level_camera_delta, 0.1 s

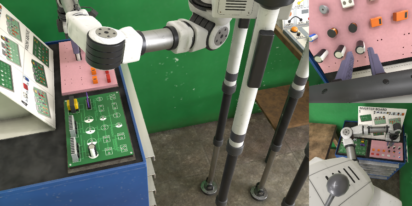R -300 703 1020, 0 100 -1, 23 0 -97, 31. Base. Camera 1732, -1 70 72, 100 2 0

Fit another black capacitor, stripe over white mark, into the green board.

R500516501500500500500 B500500500
